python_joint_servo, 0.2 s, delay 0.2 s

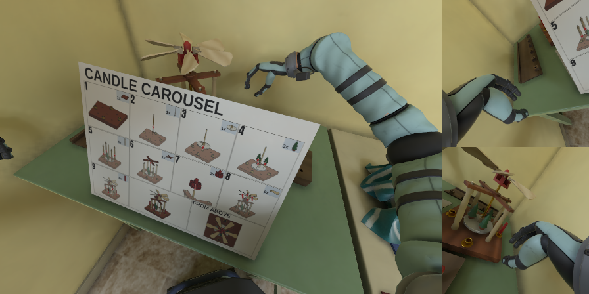R joints 78 73 -35 83 125 -68 8, 667 -251 148, 10 35 -93, 77 57 29, 27, tips 13 19 105, 20 59 106, 5 59 106. L joints 47 120 -18 127 109 -61 60, 490 333 130, 0 0 -100, -100 7 0, 27, tips 12 -19 104, 20 -59 105, 5 -59 105. Torso joints 103. Base. Head -14 32. Camera 252 -22 392, 61 -21 -77, -23 -97 8
right.servo_j([1.355, 1.270, -0.604, 1.451, 2.181, -1.188, 0.131])
right.gripper.move(0.027)
right.move_thumb(0.013, 0.019, 0.105)
right.move_index(0.020, 0.059, 0.106)
right.move_middle(0.005, 0.059, 0.106)
left.servo_j([0.816, 2.087, -0.322, 2.224, 1.909, -1.068, 1.051])
left.gripper.move(0.027)
left.move_thumb(0.012, -0.019, 0.104)
left.move_index(0.020, -0.059, 0.105)
left.move_middle(0.005, -0.059, 0.105)
torso.move(0.103)
base.move(0.000, 0.000, 0.000)
head.move(-0.249, 0.551)

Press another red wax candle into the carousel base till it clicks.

right.servo_j([1.212, 1.471, -0.538, 1.758, 2.059, -1.029, 0.004])
right.move_thumb(0.012, 0.019, 0.105)
right.move_index(0.020, 0.060, 0.106)
left.servo_j([0.817, 2.088, -0.321, 2.224, 1.910, -1.069, 1.051])
left.gripper.move(0.028)
left.move_thumb(0.012, -0.018, 0.104)
head.move(-0.248, 0.551)
